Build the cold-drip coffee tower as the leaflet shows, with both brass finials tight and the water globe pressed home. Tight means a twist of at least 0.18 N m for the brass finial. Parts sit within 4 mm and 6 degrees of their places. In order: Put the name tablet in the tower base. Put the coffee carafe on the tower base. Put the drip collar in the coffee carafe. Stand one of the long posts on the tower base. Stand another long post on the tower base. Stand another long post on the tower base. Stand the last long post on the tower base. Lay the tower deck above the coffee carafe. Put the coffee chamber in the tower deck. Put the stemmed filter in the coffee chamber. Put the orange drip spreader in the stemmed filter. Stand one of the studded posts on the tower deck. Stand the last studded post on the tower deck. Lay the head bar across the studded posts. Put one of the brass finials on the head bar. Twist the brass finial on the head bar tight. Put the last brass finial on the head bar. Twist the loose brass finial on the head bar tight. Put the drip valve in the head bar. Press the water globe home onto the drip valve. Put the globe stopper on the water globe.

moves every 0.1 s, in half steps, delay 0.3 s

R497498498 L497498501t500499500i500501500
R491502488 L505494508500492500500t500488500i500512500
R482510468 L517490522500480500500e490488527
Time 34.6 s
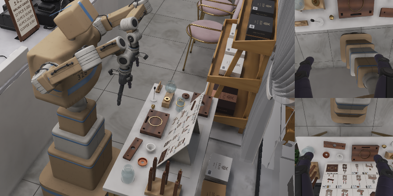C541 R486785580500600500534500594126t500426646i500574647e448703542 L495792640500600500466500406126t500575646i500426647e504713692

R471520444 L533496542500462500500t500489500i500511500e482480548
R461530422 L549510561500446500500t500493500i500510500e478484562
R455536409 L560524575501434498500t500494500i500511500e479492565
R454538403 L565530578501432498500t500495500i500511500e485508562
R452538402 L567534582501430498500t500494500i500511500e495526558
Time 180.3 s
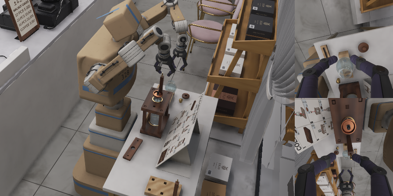C541 R538771608511597524410499545033t500475646i500525647e492701548 L568822696500600500588499453027t500522646i500479646e549733742

R508534392498534499500
R508534392498534499500e474524446
R507534389498534499500e474524451
R508532392498534499500e478526456
R509532395498534499500e480528460
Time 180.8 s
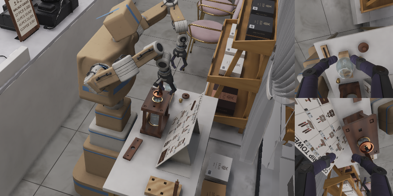C541 R541779581517597520428499569034t500475646i500525647e487707530 L568822696500600499588499453027t500522646i500479646e549734743

R510534393498534499500
R509534395498534499500
R509534395497532501500
R509532395497532501500
R508534392498534499500
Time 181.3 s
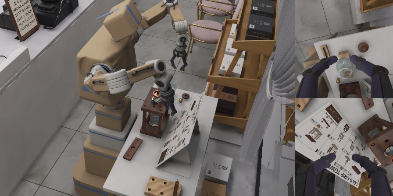C541 R544789552522597513452499588034t500475646i500525647e480715517 L568822696500600500588499453027t500522646i500479646e549734743

R509532395498534499500
R510534393498534499500
R510532396498534499500
R510534393498536499500
R510532396497534498500e518538490
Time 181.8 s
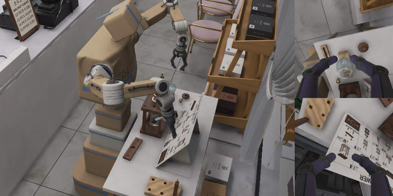C541 R547798524525597506480499598034t500475646i500525647e477723509 L568822696501600500588499453027t500522646i500479646e549734743

R510534396497534498500e525540494
R509536398498534499500
R512538404498532499500
R511538417497526498500e542542507
R509536444497518498500
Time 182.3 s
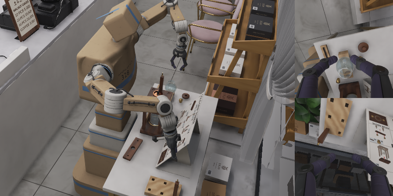C541 R550808497525597498510499599034t500475646i500525647e479732506 L568822696501600500588499453027t500522646i500479646e549734743

R503528469498512499500
R503512488
R501502498
hold
hold
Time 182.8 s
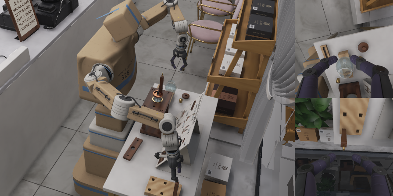C541 R552818478524597493530500595034t500475646i500525647e487740508 L568822696501600500588499453027t500522646i500479646e549734743

hold
hold
R497496505
R499496506
hold
R498496503
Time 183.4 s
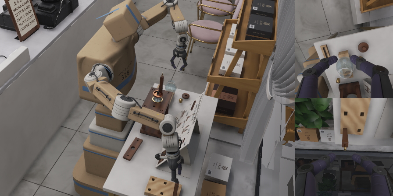C541 R553818477524597492531500595034t500475646i500525647e487741508 L568822696500600500588499453027t500522646i500479646e549734743

hold
hold
R498518503
R498540503
R496556502
R496556502t500504500i500496500
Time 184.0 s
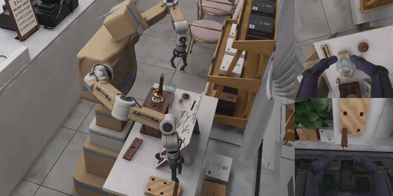C541 R553818478524597492531500595034t500475646i500525647e487741508 L568822696500600500588499453027t500522646i500479646e549734743

R496544502t500508498i500488496
R498526503t500503500i500497500
R498512503t500509497i500486495
Rt500498501i500503502
hold
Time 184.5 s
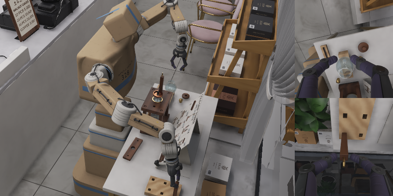C541 R553831478524597492531500595022t500480645i500518645e488748507 L568822696500600500588499453027t500522646i500479646e549734743

R497496501t500501500i500498500
Rt500516494i500477490
Rt500528486i500461477
Rt500500501i500499500
Rt500511496i500483493
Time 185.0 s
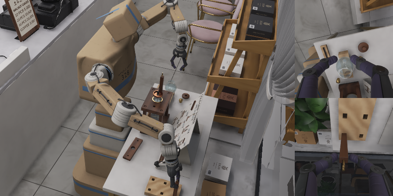C541 R553833478524597492531500595014t500483644i500514645e488749506 L568822696500600500588499453027t500522646i500479646e549734743

Rt500523489i500468482
Rt500529484i500461474
Rt500529484i500461474
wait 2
R496478502
R496458502
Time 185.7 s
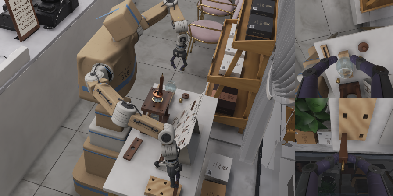C541 R553833478524597492531500595011t500485644i500512644e488749506 L568822696500600500588499453027t500522646i500479646e549734743

R498440503
R497430508
R494414522
R489404540
R484408560
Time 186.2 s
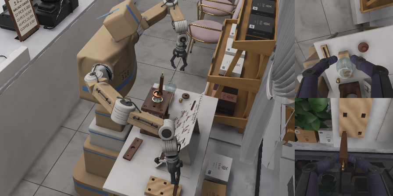C541 R553824478524597492531500595011t500485644i500512644e487745506 L568822696500600500588499453027t500522646i500479646e549734743

R479418579e475448506
R477432594e474450508
R474444604e478450512
R473456608e484456514
R474462611e492454521
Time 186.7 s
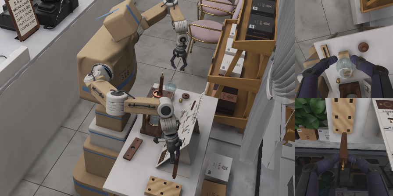C541 R550802492525596491531500595011t500485644i500512644e480733506 L568822696500600500588500453027t500522646i500479646e549734743

R474464611e499456525
R472464614e502452532
R472464614e506450536
R472466614e512452541
R473466612e515456544
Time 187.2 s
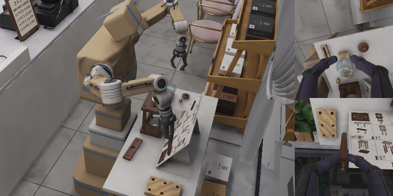C541 R544792519525596491531501595011t500485644i500512644e475721510 L568822696500600500588500453027t500522646i500479646e549734742

R474466614e513450555
R473466615e511450561
R472464614e516456562
R472464614e518462563
R473466612e518464565
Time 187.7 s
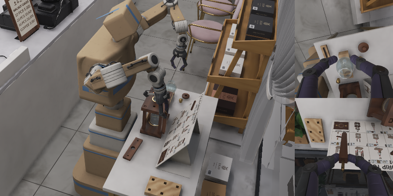C541 R537783548525596491531501595011t500485644i500512644e476708521 L568822696500600500588500453027t500522646i500479646e549734742

R472470614e524472567
R473476612
R473488608
R475502597
R483520565
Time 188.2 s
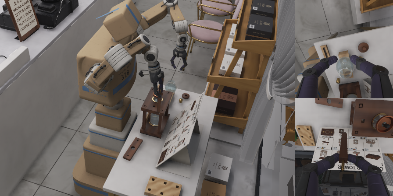C541 R530775579525596491531501595011t500485644i500512644e481697541 L568822696500600500588499453027t500522646i500479646e549734742

R489528533
R494520513
hold
hold
hold
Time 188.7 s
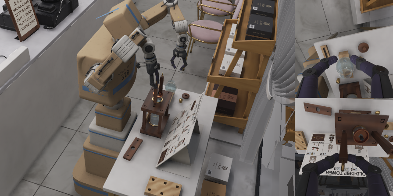C541 R527779594524597491531501595011t500485644i500512644e486696551 L568822696500600500588499453027t500522646i500479646e549733742

R497498498
hold
R497504498
R495508497498502499500
R495508497
R497506498
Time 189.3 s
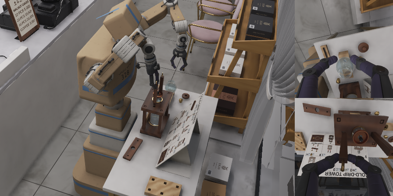C541 R527779594524597492531500595011t500485644i500512644e487696551 L568822696500600500588499453027t500522646i500479646e549733742

R497504498
R497504498
R497504498
R497508498
R497498498
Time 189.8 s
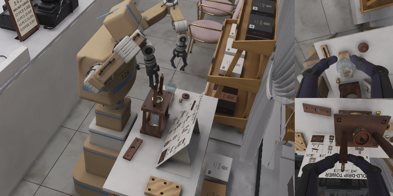C541 R527781594525597491532501595011t500485644i500512644e488697552 L568822696500600500588499453027t500522646i500479646e549733742

hold
R498498499
hold
hold
hold
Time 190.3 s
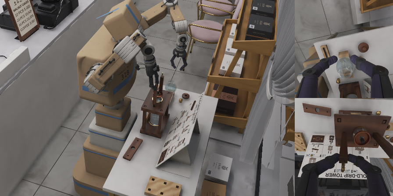C541 R527781594525597491532501595011t500485644i500513644e488697552 L568822696500600500588499453027t500522646i500479646e549734742

R498494499
R498490499
hold
R496494500
hold
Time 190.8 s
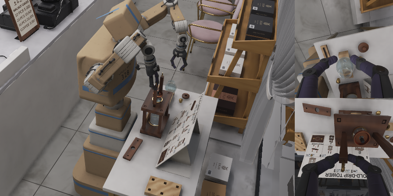C541 R527781594525597491532501595011t500485644i500513644e488697552 L568822696500600500588499453027t500522646i500479646e549733742

hold
hold
hold
R497500498
R496500495
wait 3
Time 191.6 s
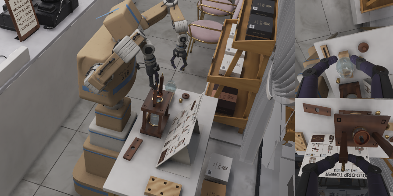C541 R527780594525597491532501595011t500485644i500513644e488697552 L568822696500600500588499453027t500522646i500479646e549733742

hold
R497498498
R498500496
R498502496
R497504498
R496504500
R496504500
R497504498
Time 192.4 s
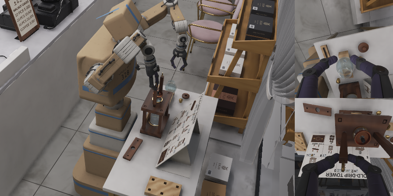C541 R527781593524597491532501595011t500485644i500513644e488697551 L568822696500600500588499453027t500522646i500479646e549733742

R497506498
R498508499
R498508499
R497508498
R497508498
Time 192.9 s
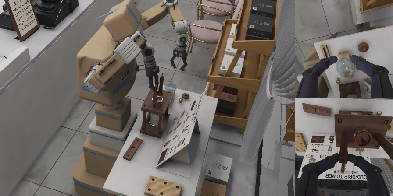C541 R526783593525597491532501595011t500485644i500513644e489698551 L568822696500600500588499453027t500522646i500479646e549733742

R496508500
R496506500
R497506498
R498504499500500500500
hold
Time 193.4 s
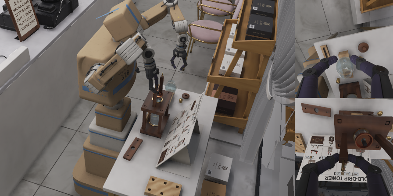C541 R526786593524597491532501595011t500485644i500513644e491699551 L568822696500600500588499453027t500522646i500479646e549733742

R497498498t500528484i500461476
hold
hold
hold
hold
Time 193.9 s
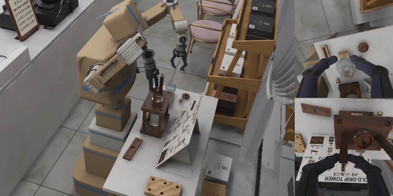C541 R526786593524597491532501595011t500485644i500513645e491699551 L568822696500600500588499453027t500522646i500479646e549733742

hold
Rt500519491i500472486
Rt500505498i500493498
Rt500498500i500501500
Rt500497500i500503500
Rt500495500i500507500
Rt500493501i500508501
Ri500508501
Rt500497501i500504501
hold
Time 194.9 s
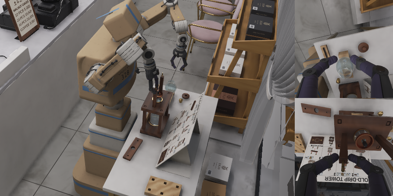C541 R526786593524597491532501595021t500480645i500518645e491699551 L568822696500600500588499453027t500522646i500479646e549733742

hold
R498496499
R498490499e511502497 L498488499e503504502
R496480500e520498494 L498478499e505502503
R496468500e523490493 L498466499e505494503
R497456498e519480495 L496456500e505484503
R498448499e515472495 L496446500e503478502
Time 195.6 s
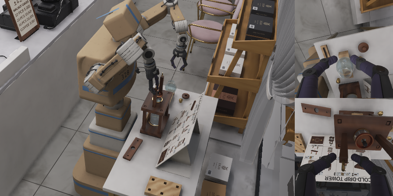C541 R526785593524597491532501595031t500476646i500523646e493699551 L568821696501600499588499453027t500522646i500479646e549734743

R496442500e511468497 L497440498e502472501
R496448500e510468499 L498446499e503468499
R497452498e510468499 L498452499e501464498
R498460499e512468500 L498458499e502462497
R498458499e512468500 L497456498e502460497
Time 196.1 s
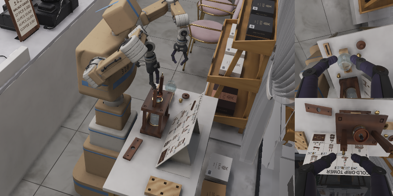C541 R526774593524597491532501595031t500476646i500523646e495693549 L568810696501600499588499453027t500522646i500479646e549729744

R497456498e509466501 L497454498e501458498
R496454500e507466500 L497452498e501456498
R496456500e509468501 L497456498e501458498
R497456498e509468501 L497456498e501458498
R497458498e507468500 L498456499e501460498
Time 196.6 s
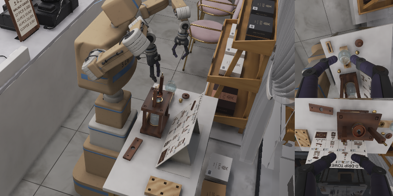C541 R527763593524597491532501595031t500476646i500523646e498684549 L568798696500600500588499453027t500522646i500479646e550719744

R498454499e507466500 L498454499e501458498
R497458498e507466500 L496458500e501460498
R497456498e504462500 L496454500e501458498
R497456498e502458501 L497454498e501458498
R496452500e502456501 L497452498e502456497
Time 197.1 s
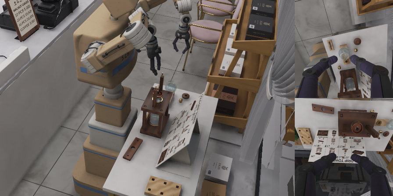C541 R527751593524597491532501595031t500476646i500523646e499673549 L568786696500600500588499453027t500522646i500479646e549706744

R497458498e504458500 L497458498e502458497
R497470498e507466500 L497468498e504462498
R497482498e506480501 L498480499
hold
hold
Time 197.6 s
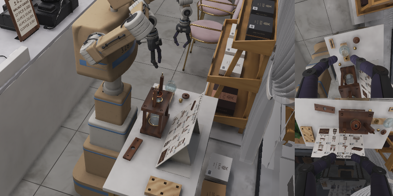C541 R526741593524597491532501595031t500476646i500523646e500664549 L568777696500600500588499453027t500522646i500479646e549697744

hold
hold
hold
B499499497
B496494484
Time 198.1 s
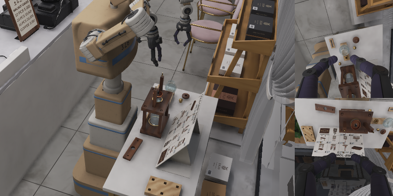C541 R526739593524597491532501595031t500476646i500523646e500662549 L568775696500600500588499453027t500522646i500479646e549694744

B492488466
B487482450
B485480444
B486480446
B489485458
B494491476
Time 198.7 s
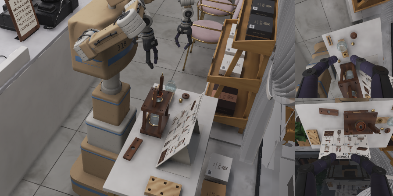C541 R519739585523597489540501592031t500476646i500523646e488662542 L569775684500600499584499446027t500522646i500479646e554694733

L503500507
hold
hold
hold
hold
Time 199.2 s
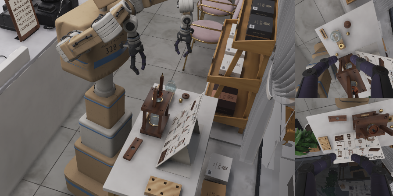C541 R505739574522597486550501586031t500476646i500523646e470662536 L567774666500600500577499436027t500522646i500479646e559694717

hold
hold
hold
R496516495499490497500t500491500i500509500e496502491
R492536490499478497500t500484500i500516500e493504484
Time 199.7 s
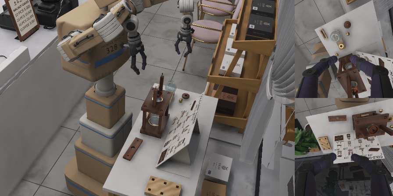C541 R505739574522597486550501586031t500476646i500523646e470662536 L567774666500600499577499436027t500522646i500479646e558694717

R490564486498466496500i500515500e494508480
R489588484499460494500e501516479
R490602482499456494500e517538473
R490604482501456494500e530566462
R489606484501456494500
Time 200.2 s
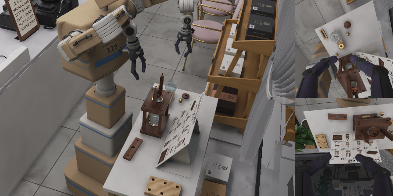C541 R505746573525596488538501592056t500463646i500535647e469662534 L567774666500600499577499436027t500522646i500479646e559694717

R487606483500456493500
R490608482500454493500
R490608482503454492500
R490606482503456492500
R488608481503456492500
